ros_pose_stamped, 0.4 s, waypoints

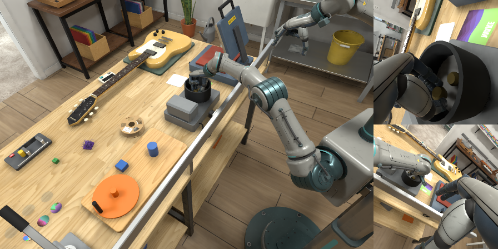R 433 0 1280, 0 0 -100, 94 33 0, 93, tips 15 -10 122, 24 103 119, 6 105 123, -8 32 79, -18 32 70. L 719 223 978, -8 35 -93, -99 -10 5, 20, tips 14 -27 122, 23 -62 123, 6 -64 123, -8 -29 64, -17 -31 57. Camera -66 728 1782, 58 -32 -75, -53 -85 -4
right_pose: {position: {x: 0.4331, y: -0.0002, z: 1.2799}, orientation: {x: -0.580, y: -0.815, z: 0.000, w: 0.001}}
right_gripper: {position: 0.0931}
right_thumb: {thumb_x: 0.0150, thumb_y: -0.0099, thumb_z: 0.1220}
right_index: {index_x: 0.0239, index_y: 0.1032, index_z: 0.1191}
right_middle: {middle_x: 0.0059, middle_y: 0.1049, middle_z: 0.1229}
right_ring: {ring_x: -0.0085, ring_y: 0.0315, ring_z: 0.0786}
right_little: {little_x: -0.0184, little_y: 0.0325, little_z: 0.0705}
left_pose: {position: {x: 0.7188, y: 0.2233, z: 0.9776}, orientation: {x: -0.727, y: 0.662, z: 0.151, w: 0.102}}
left_gripper: {position: 0.0203}
left_thumb: {thumb_x: 0.0144, thumb_y: -0.0275, thumb_z: 0.1223}
left_index: {index_x: 0.0231, index_y: -0.0619, index_z: 0.1227}
left_middle: {middle_x: 0.0057, middle_y: -0.0636, middle_z: 0.1226}
left_ring: {ring_x: -0.0076, ring_y: -0.0286, ring_z: 0.0641}
left_little: {little_x: -0.0169, little_y: -0.0311, little_z: 0.0567}

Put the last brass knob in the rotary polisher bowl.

right_pose: {position: {x: 0.4327, y: -0.0004, z: 1.2800}, orientation: {x: -0.580, y: -0.815, z: 0.000, w: 0.001}}
right_thumb: {thumb_x: 0.0148, thumb_y: -0.0097, thumb_z: 0.1220}
right_index: {index_x: 0.0239, index_y: 0.1033, index_z: 0.1191}
right_middle: {middle_x: 0.0054, middle_y: 0.1049, middle_z: 0.1229}
right_ring: {ring_x: -0.0086, ring_y: 0.0313, ring_z: 0.0786}
right_little: {little_x: -0.0180, little_y: 0.0325, little_z: 0.0705}
left_pose: {position: {x: 0.7182, y: 0.2231, z: 0.9589}, orientation: {x: -0.727, y: 0.662, z: 0.150, w: 0.102}}
left_gripper: {position: 0.0057}
left_thumb: {thumb_x: 0.0152, thumb_y: -0.0398, thumb_z: 0.1191}
left_index: {index_x: 0.0222, index_y: -0.0565, index_z: 0.1216}
left_middle: {middle_x: 0.0056, middle_y: -0.0571, middle_z: 0.1201}
left_ring: {ring_x: -0.0078, ring_y: -0.0287, ring_z: 0.0629}
left_little: {little_x: -0.0166, little_y: -0.0313, little_z: 0.0579}
